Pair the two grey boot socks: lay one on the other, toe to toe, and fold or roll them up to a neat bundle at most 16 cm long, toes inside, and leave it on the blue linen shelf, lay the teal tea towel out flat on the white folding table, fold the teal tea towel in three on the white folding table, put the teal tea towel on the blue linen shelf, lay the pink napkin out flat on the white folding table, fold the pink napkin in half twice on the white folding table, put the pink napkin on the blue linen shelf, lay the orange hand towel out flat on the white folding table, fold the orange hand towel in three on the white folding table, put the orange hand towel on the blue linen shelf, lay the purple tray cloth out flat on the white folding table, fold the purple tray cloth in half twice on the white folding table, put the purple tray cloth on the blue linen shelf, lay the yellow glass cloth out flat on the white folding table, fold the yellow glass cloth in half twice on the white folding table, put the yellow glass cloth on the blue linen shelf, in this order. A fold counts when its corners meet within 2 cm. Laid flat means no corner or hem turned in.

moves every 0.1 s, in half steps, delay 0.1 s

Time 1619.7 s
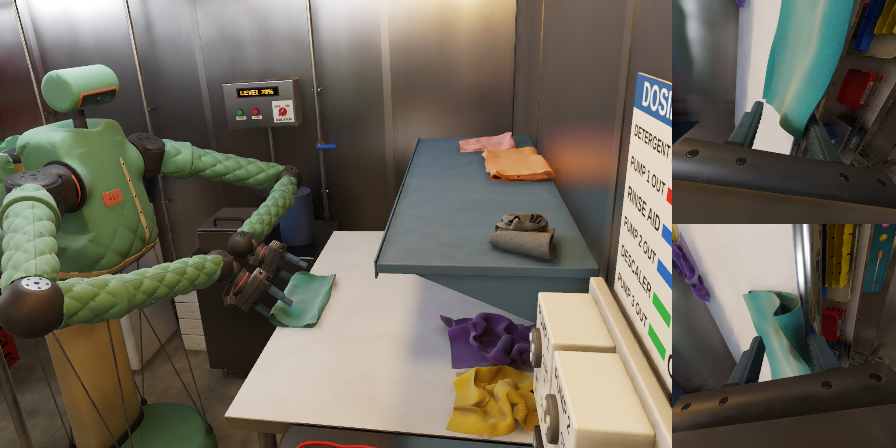C520 R451677581576564491436577507049e342610484 L461676637587541473461591512050e440635773

R490490502 L495496503
R492492503500500500493 L493496502500500500493
R495494503 L496498502
R496498502500500500494 L496502502500500500494
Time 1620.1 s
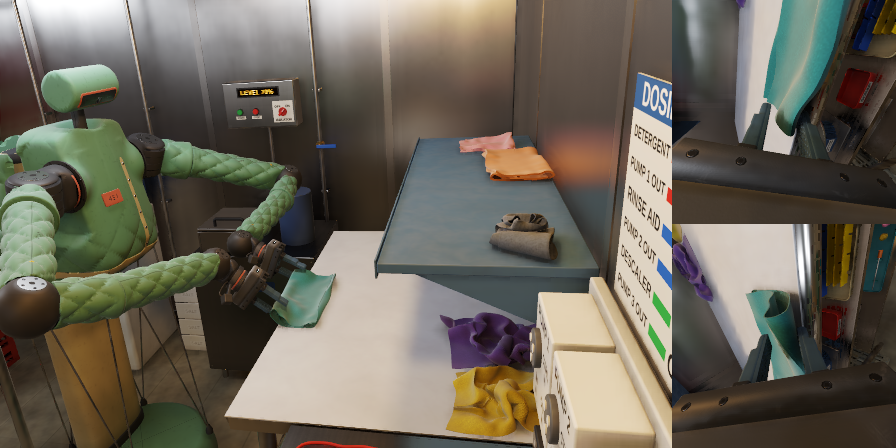C520 R449675581576564492436577507033e340610483 L460676638587541474461591512033e440635773

R496502502 L496504502
R496504502500500500493 L497506500498500499493
R496506502 L499506502
R496506502500500500490 L497506503500500500490
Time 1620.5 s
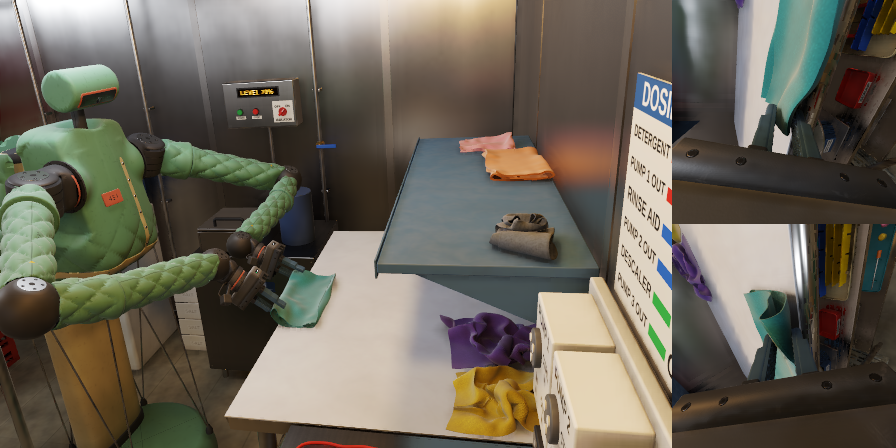C520 R449676581576564492436577507020e340610483 L460677638587541473461591511020e439636773

R492508503 L495508503
R490508505500500500495 L495510503500500500495
R490508502498500499495e507502504 L495508503500500500495
R493504502 L495506503e502498494
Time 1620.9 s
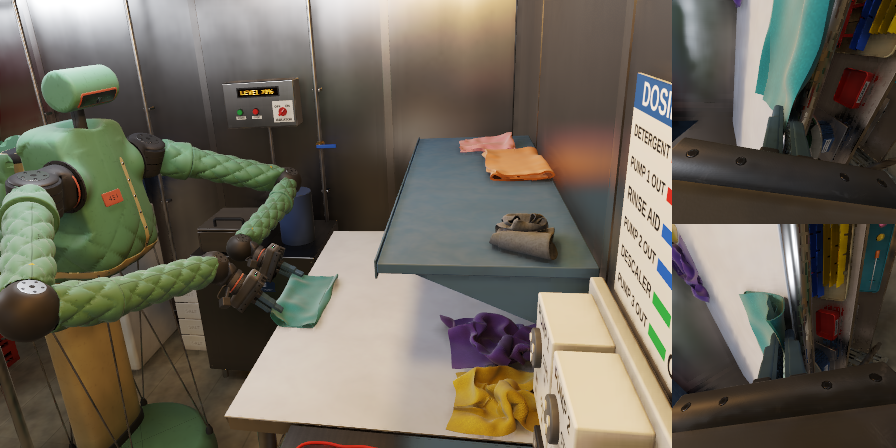C520 R448678581576564492436577508005e340612483 L459679638587541473461591511005e439637773

R496500502 L496502502
hold
R496500502500500503490 L499498502500500500490
hold
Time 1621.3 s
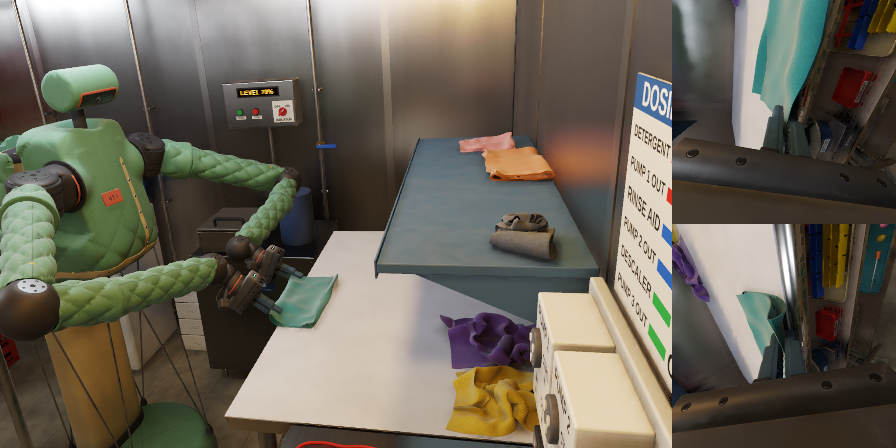C520 R447679581577563491437577507005e340611483 L458681638587541474461591512005e439637773

R499500502
hold
hold
R502492501 L500490500500500503500e505504497
R503482503 L501478498500500506500
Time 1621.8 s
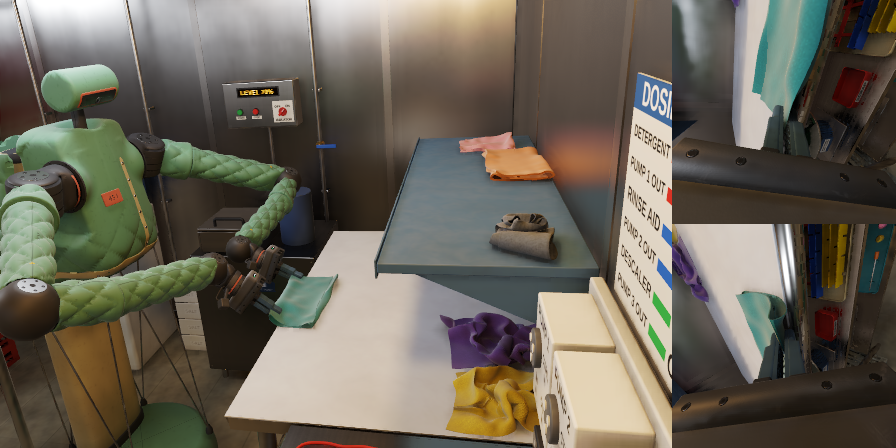C520 R447679581576564491437577507004e340611483 L459680638587541474461591512004e439637773

R506470500500500503500 L504464498503500508500
R507456498499500504500 L506450500504500511500
R504452498500502506500 L507448498504500514500
R507448501500502506500 L510448498504500514500e514462496
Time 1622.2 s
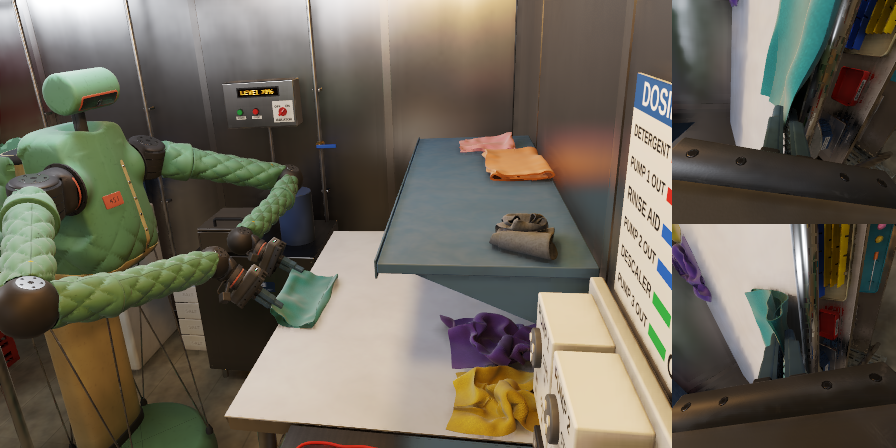C520 R448674581575565491435576507004e340609483 L460674637585547474455588513004e441634773

R510452501500500506500 L513450498504500514500
R514454499500500506500 L516454500504500514500
R518456497501500508500e517466504 L518454497504500517500
R521450497501500508500 L520450496504500517500
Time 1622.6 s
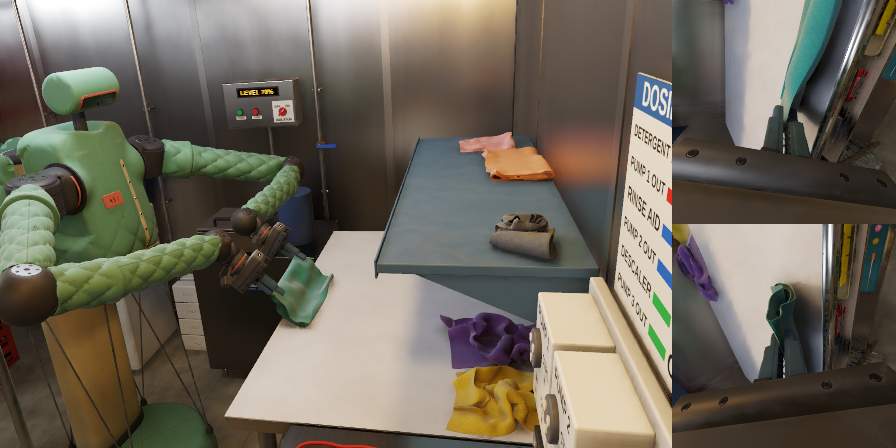C520 R451664580572569491432573508004e342603483 L463664637579556476446583516004e443626773

R520448496502500510500 L520446496504500517500
R518448494501500511500 L518444497505500515500e513460490
R518444497501500511500 L517444499505500515500
R518442500502500510500e521462510 L514446502505500515500e507480495
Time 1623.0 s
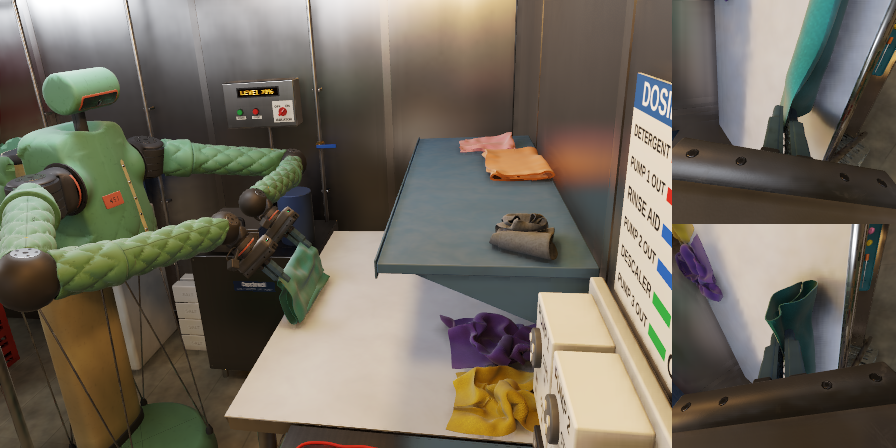C520 R456653579567574492427568508004e344595484 L467653636572566478437575519004e446618772

R513442500501500508500 L513446500504500514500e508468494
R510442498501500508500 L511442499502500513500
R508444497501500508500 L510442498504500514500
R508446497501500508500 L508444497504500514500
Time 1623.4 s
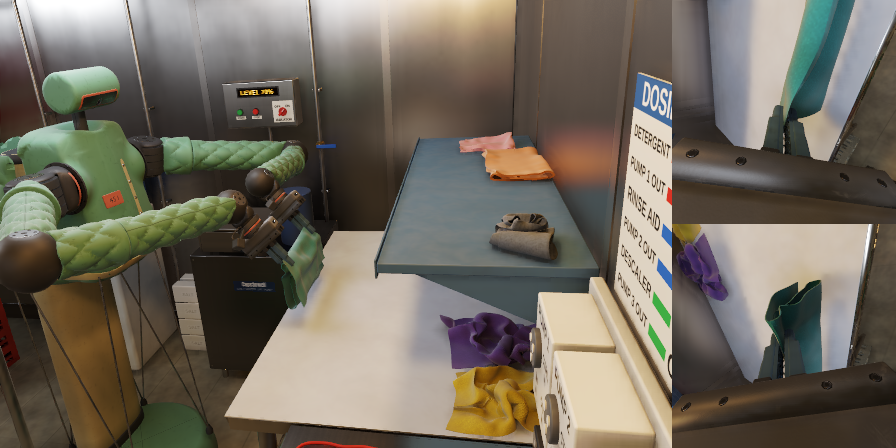C520 R459641578562578493423563509004e346586485 L471641635564574480429567521004e448609771

R511442496501500508500 L508442497504500514500
R511444496501500508500 L510442498504500511500
R510444498500500506500e512470510 L508444497503500508500
R508444499502500504500 L505444497503500508500e509472484
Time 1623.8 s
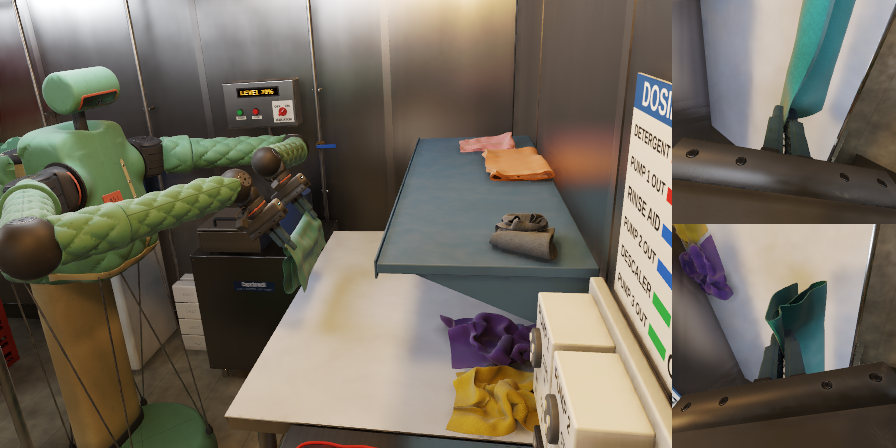C520 R462630577557582493419557509004e348580486 L473629634557580482423559523004e449603768

R503444500500500503500e511480509 L503448500
R499442502 L503444503500500503500e504472493
R497448503 L498450506
R500438503 L498438506
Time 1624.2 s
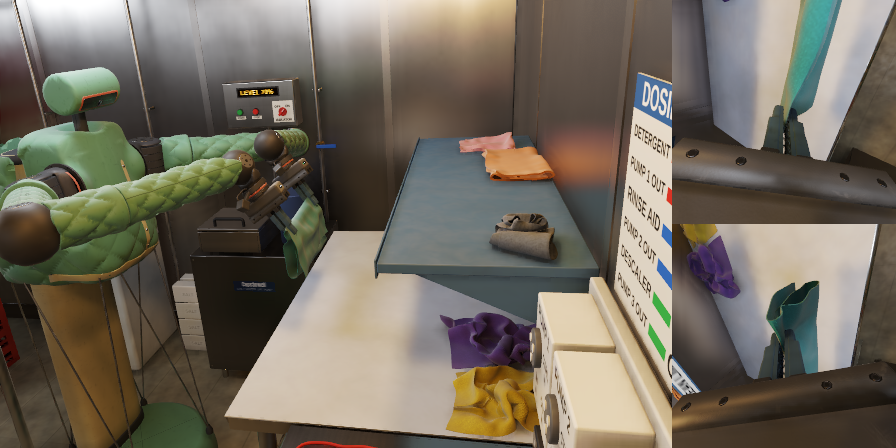C520 R463619577555583494418556510004e348573487 L474619634553583484421556524004e451597766

R499446502 L496446505
R499442502 L497442503
R497446503 L499446502
R497452503 L499452502
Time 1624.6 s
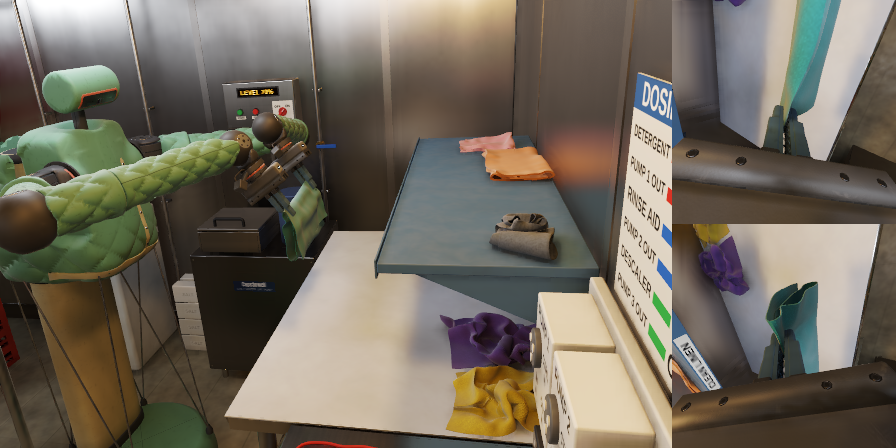C520 R463606577555583493418556510004e347568487 L474606634553583483421556524004e451590765

R497464503 L500462500
R499476502 L498474499
R500488503 L497488500
hold
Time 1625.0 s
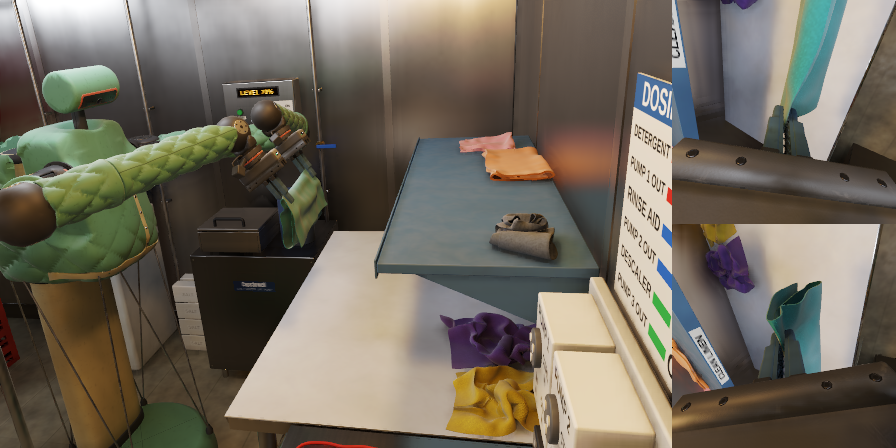C520 R463599577555583493418556510004e348565488 L475598634553583483421556524004e451587764

R497496503
hold
hold
hold
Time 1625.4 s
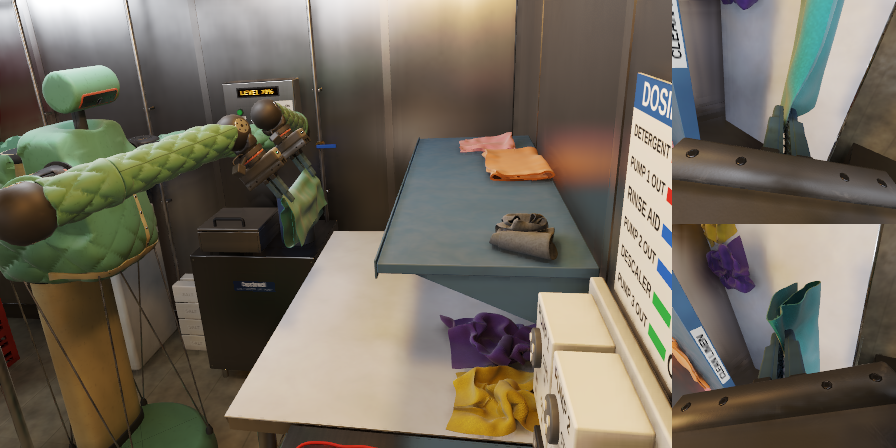C520 R463599577555583493418556510004e348565488 L475598634553583484421556524004e451586764

hold
R496496502
L497498503
hold
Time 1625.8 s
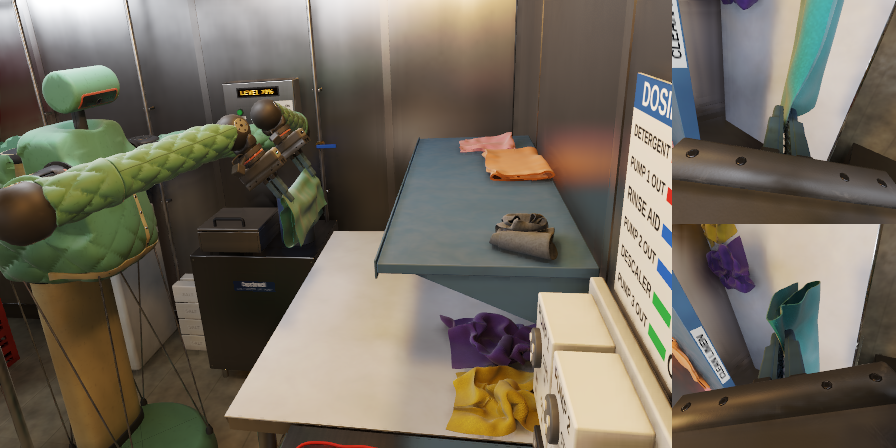C520 R463598577555583493418556510004e348565488 L475598634553583484421556524004e451586764

hold
hold
hold
R499492502 L497494500
R499484502e512494505 L497484500e502494494
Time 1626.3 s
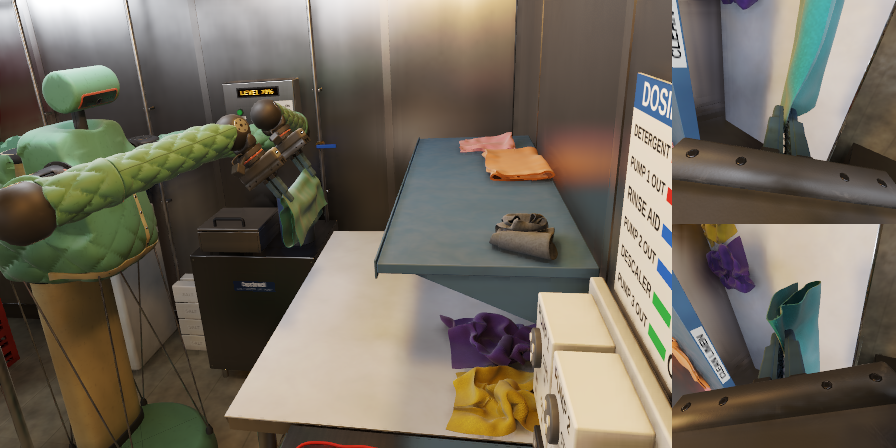C520 R463598577555583493418556510004e348565488 L475598634553583484421556524004e451587764

R497474503e512480505 L497472503e501482496
R497462503e512470505 L497462503e501472496
R497454503e512464505 L497454503e502466494
R497444503e512458505 L496446502e502458494
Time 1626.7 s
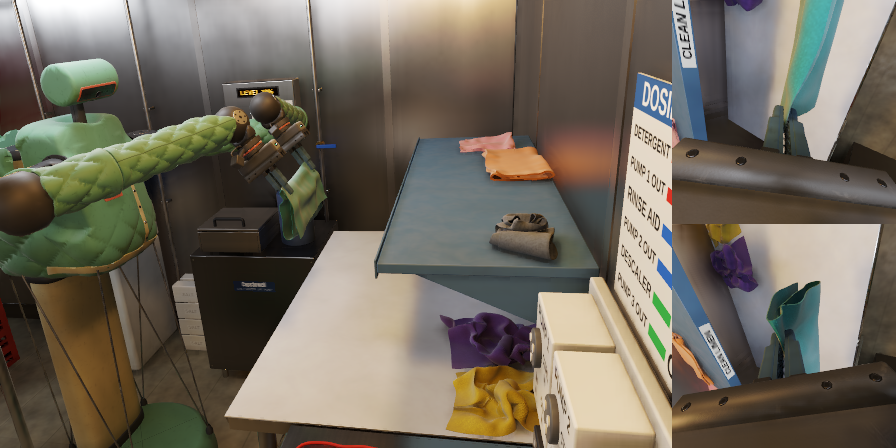C520 R463592577556583493418556510004e348560488 L475592634553583484421556524004e451582764

R497440503e510456506 L496442502e502456494
R496452502e512464505 L499452502e502466494
R499458502e512468505 L499456502e502468494
R499458502e512466505 L499456502e502466494
